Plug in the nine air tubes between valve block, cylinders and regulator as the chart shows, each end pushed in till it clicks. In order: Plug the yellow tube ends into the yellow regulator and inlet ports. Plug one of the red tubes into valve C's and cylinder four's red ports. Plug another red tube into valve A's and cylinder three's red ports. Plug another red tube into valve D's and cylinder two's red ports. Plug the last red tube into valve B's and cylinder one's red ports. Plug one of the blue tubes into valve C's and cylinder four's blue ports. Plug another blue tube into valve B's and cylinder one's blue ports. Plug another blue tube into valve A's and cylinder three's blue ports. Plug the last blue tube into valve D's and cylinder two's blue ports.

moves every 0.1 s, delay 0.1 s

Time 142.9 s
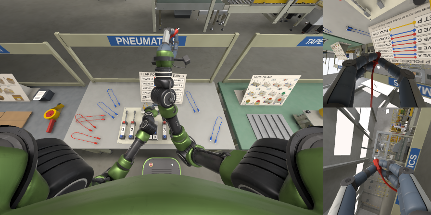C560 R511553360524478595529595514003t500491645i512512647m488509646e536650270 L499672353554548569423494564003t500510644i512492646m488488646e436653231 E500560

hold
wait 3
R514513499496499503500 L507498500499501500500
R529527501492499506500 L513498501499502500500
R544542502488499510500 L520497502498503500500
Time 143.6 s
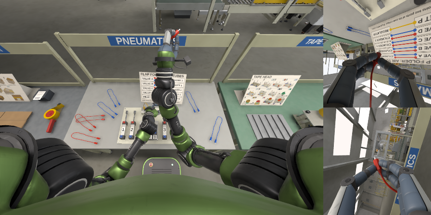C560 R513555360524481595527596512003t500491645i512512647m488509646e537650269 L500672354554548569424494564003t500510644i512492646m488488646e437654231 E500560

R552548503486499513500 L524497502497504500500
R556553503484498516500 L529495503496505499500
R556554503483499518500 L530495504495505499500
R555554504482499521500 L532495504495506500500
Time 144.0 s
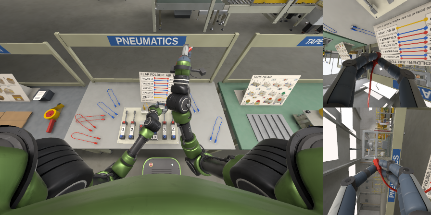C560 R530573362523501597511599496003t500491645i512512647m488509646e547654260 L508671355558551564427497568003t500510644i512492646m488488646e439654236 E500560

R554553504481501523500 L532496504494506500500
R555553504481502525500 L532495504493507500500
R555553504482503526500 L532495505492507500500
R555554504482504527500 L532494505492508501500
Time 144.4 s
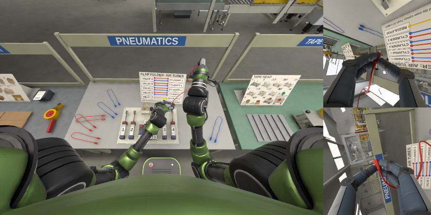C560 R550593364519529594484595474003t500491645i512512647m488509646e554655251 L519670357562555556432502573003t500510644i512492646m488488646e444655244 E500560

R555554504483505528500 L532495505492508501500
R555554504483506529500 L532495505492509501500
R556554505484507530500 L532495505492509501500
R556554505484508531500 L531494505491510502500
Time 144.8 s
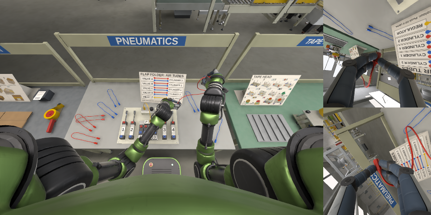C560 R569613366509553585452577458003t500491645i512512647m488509646e556655248 L531668358566561544440509579003t500510644i512492646m488488646e451655253 E500560

R556554505485508531500 L531495505491510502500
R555554504486508532500 L532494505491510502500
R556554504486508532500 L532495505492510502500
R556554504487508532500 L531495504492510502500
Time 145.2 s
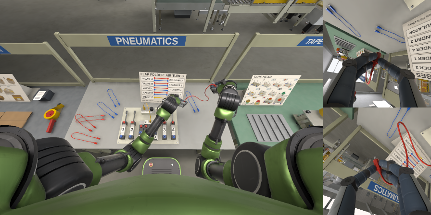C560 R588632368493567574424544452003t500491645i512512647m488509646e558655252 L542667360569566529449517584003t500510644i512492646m488488646e460652263 E500560

R556554504487508532500 L530495504492509503500
R556555504487508532500 L527495504493508503500
R555554504487507531500 L524495504494507502500
R550548503488507528500 L520496503495507502500
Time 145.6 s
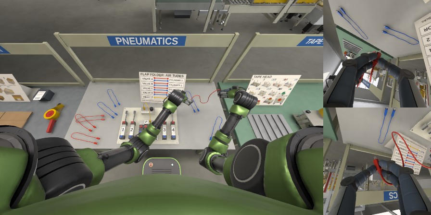C560 R608652370471571564410503456003t500491645i512512647m488509646e565653261 L553666362569571515458523588003t500510644i512492646m488488646e468648273 E500560

R541540502490506523500 L517497502496505501500
R525524501494504514500 L510497501498503501500
R511511499497502506500
hold
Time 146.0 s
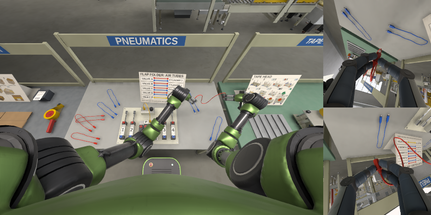C560 R620666371456568558411474462003t500491645i512512647m488509646e575650268 L558665362569572508462526589003t500510644i512492646m488488646e472645278 E500560

L498499498
hold
hold
hold
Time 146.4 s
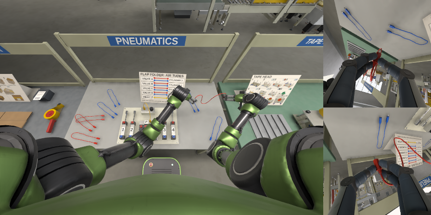C560 R621666371456568558411474463003t500491645i512512647m488509646e576650269 L559665362569572508462526589003t500510644i512492646m488488646e473645279 E500560

R499499500
R498499501
hold
hold
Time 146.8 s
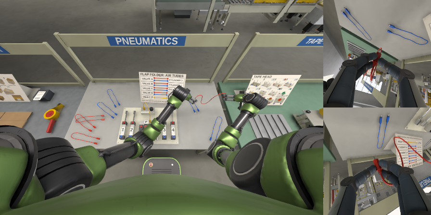C560 R621666371456568558411474463003t500491645i512512647m488509646e576650269 L558665362569572508462526589003t500510644i512492646m488488646e473645279 E500560

hold
hold
hold
B500502500
B500510500
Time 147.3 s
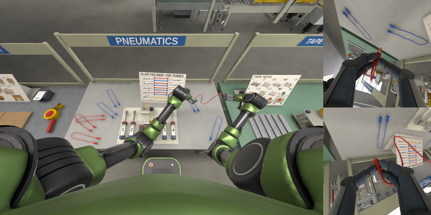C560 R621666371456568558411474463003t500491645i512512647m488509646e576650269 L558665362569572508462526589003t500510644i512492646m488488646e473645279 E500560

B500521500
R495497498500500500500 B500532500
B500542500
B500551500
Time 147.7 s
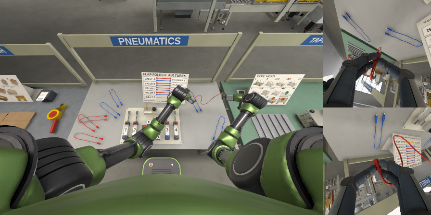C560 R619666371456568558411474463003t500491645i512512647m488509646e575650269 L557665362568573508462526589003t500510644i512492646m488488646e472645278 E500560

B500558500
B500563500
R501500499 B501567499
B501569499
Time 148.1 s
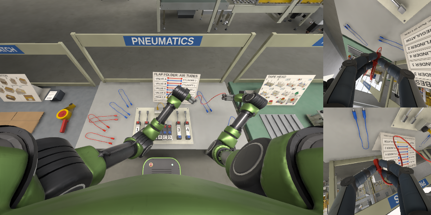C560 R620666371456568558411474463003t500491645i512512647m488509646e579650269 L558665362569572508462526589003t500510644i512492646m488488646e476645279 E500560

B500569500
B500568500
B500564500
B500559500
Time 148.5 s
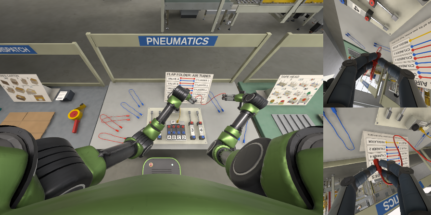C560 R621666371456568558411474463003t500491645i512512647m488509646e580650269 L559665362569572508462526589003t500510644i512492646m488488646e477645279 E500560

B500551500
B500543500
B500532500
B500522500
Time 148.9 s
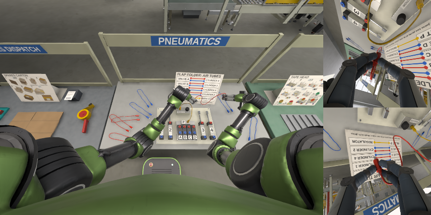C560 R621666371456568558411474463003t500491645i512512647m488509646e579650269 L559665362569572508463526589003t500510644i512492646m488488646e477644279 E500560

B500511500
hold
hold
hold
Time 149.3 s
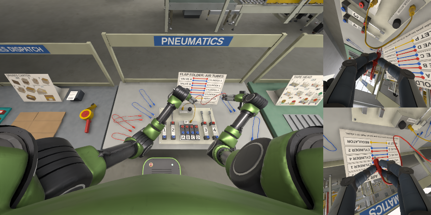C560 R621666371456568558411474463003t500491645i512512647m488509646e577650269 L559665362569572508463526589003t500510644i512492646m488488646e474644279 E500560

hold
hold
hold
hold
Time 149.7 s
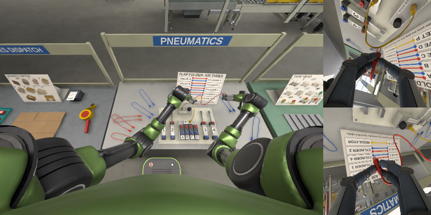C560 R620666371456568558411474463003t500491645i512512647m488509646e576650269 L558665362569572508462526589003t500510644i512492646m488488646e473645279 E500560

hold
hold
R498497490488498493500 L499498490487494496500
R496495481475497487500 L497498482474489493500
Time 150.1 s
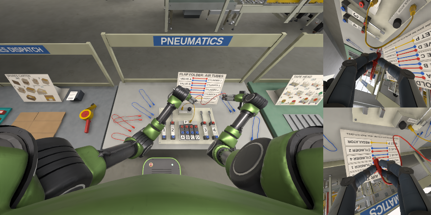C560 R621666371456569558411474463003t500491645i512512647m488509646e576650269 L559665362569572508462527589003t500510644i512492646m488488646e473645279 E500560

R494495475464498485500 L495498476464485492500
R493499474460500487500 L495500475461484495500
R494504477458502491500 L497503475460485499500
R495509479459504495500 L499507476460487502500
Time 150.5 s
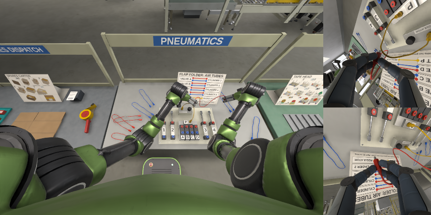C560 R620666362468592524407475472003t500491645i512512647m488509646e577647277 L558665354575566492452562562003t500510644i512492646m488488646e474643282 E500560

R494518477466505498500 L501514475464489504500
R491530473475504499500 L502523473469492505500
R488547468485502500500 L504540468480495504500
R487558467493500500500 L506556465
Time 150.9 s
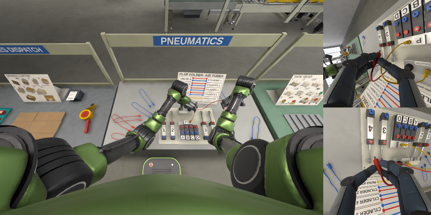C560 R618674353471595489405470487003t500491645i512512647m488509646e578643285 L558671345574562475443578525003t500510644i512492646m488488646e476640286 E500560

R489558469503497502500 L507562465501499503500
R493548475513494505500 L506557470510498504500
R496535481524493507500 L504541478522497506500
R499524486533493509500 L502527484533496508500
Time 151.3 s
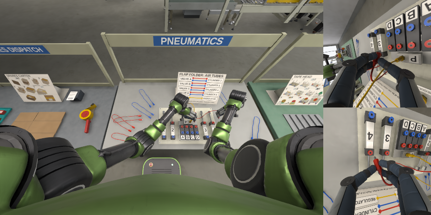C560 R615693344468594493407467481003t500491645i512512647m488509646e572649274 L561692334572566477439575525003t500510644i512492646m488488646e475644279 E500560

R499517488539495509500 L502517488540497508500
R500514489541499509500 L501514488542499508500
R500513489539505509500 L501514489541502508500
R501513490535510508500 L501512490537504507500
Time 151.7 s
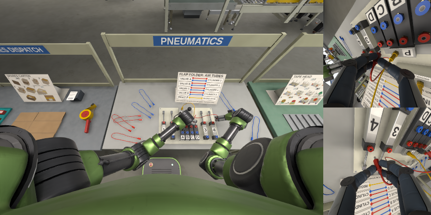C560 R614700341457585531412470462003t500491645i512512647m488509646e564654256 L562699331565575512432550553002t500509644i512493646m488488646e469650265 E500560

R501510493525510506500 L501509493527504505500
R500506496515507504500 L500505496516502503500
hold
R499500499503501500500 L500500500503500500500
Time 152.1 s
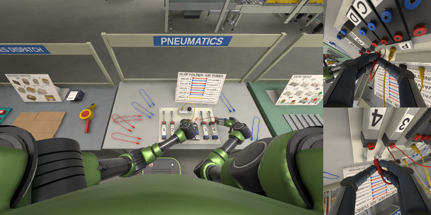C560 R615703340456569557411474463003t500491645i512512647m488509646e557655247 L562703330561573532432527568002t500509644i512493646m488488646e465652258 E500560

hold
hold
hold
hold
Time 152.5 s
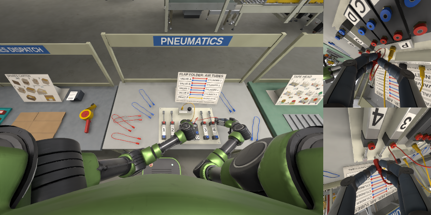C560 R615704340456568559411474463003t500491645i512512647m488509646e556655246 L562703330561572533432526568002t500509644i512493646m488488646e465652257 E500560

hold
L498499499
R498499499 L497499499
hold
hold
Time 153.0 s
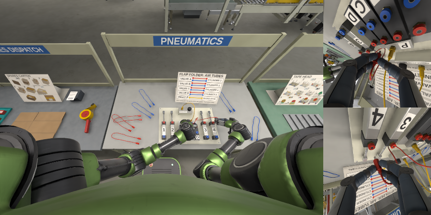C560 R614704340456568559411474463003t500491645i512512647m488509646e556655246 L562703330561572533432526568002t500509644i512493646m488488646e465652257 E500560

hold
hold
R499506498499500500500 L499503500496500501500
R498512498 L499507500493500501500
R498512499 L498509500491500502500
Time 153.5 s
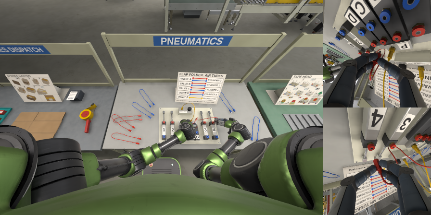C560 R614705340456569558411474463003t500491645i512512647m488509646e556655246 L562703330561573531432528568002t500509644i512493646m488488646e465652257 E500560

L498510500491500502500
R499505499 L498510500493500501500
R499507499 L499510499
R499508498 L498510499
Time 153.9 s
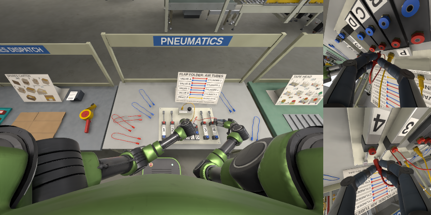C560 R614708339456569558411474463003t500491645i512512647m488509646e556655246 L562707330559577524431533565002t500509644i512493646m488488646e467652259 E500560

R499507499 L499508499
R499506499 L499507500
R499507500 L499506500
R499507500 L499507500
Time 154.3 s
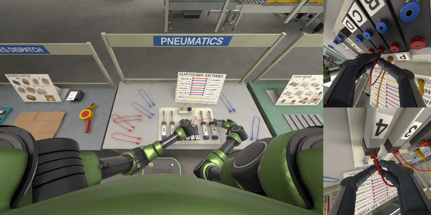C560 R614711340456569558411474463003t500491645i512512647m488509646e556655247 L562710330560577524431533564001t500509643i512493646m488488646e468651260 E500560

R499509500 L499509500
R499510500 L499511501
R499511501 L499512501
R499513501 L499513502
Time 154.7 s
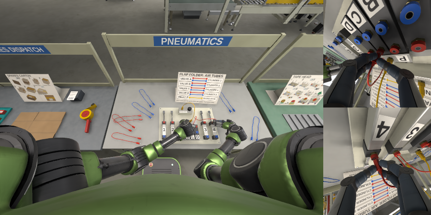C560 R615712341456568559411474463003t500491644i512513647m488509646e558655248 L563711331560576524432534565001t500507642i512492646m488486646e469651261 E500560

R499513501 L499514502
R499511500
L498513501
hold
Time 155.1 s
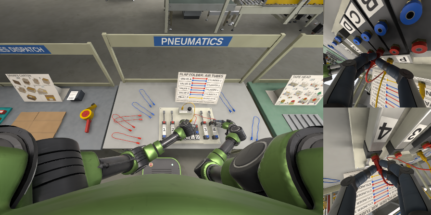C560 R616713341456568559411475463003t500492644i512513647m488509646e559655249 L563712332561576524432534565001t500505641i512491646m488484646e470651262 E500560

hold
L497512502
R498510500498499500500 L496512503
L496514503
L497515503
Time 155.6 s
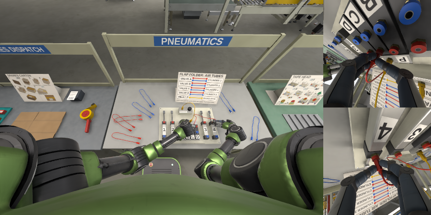C560 R616713341456568559411474463003t500492644i512513647m488510646e559655249 L563713332561576524432534565001t500505641i512490647m488483646e469651262 E500560

L497513502
hold
hold
R498508500 L498510501t500493497
